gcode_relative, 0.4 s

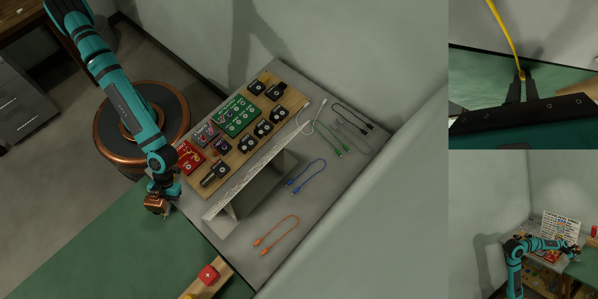R 704 -91 6, 44 -42 -79, 69 72 0, 11. Camera 1059 23 1019, -39 18 -90, 55 84 -7

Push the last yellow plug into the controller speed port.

G91 G1 X6.6 Y-5.7 Z-0.6 A0.1 B-0.5 C1.9 S0.0
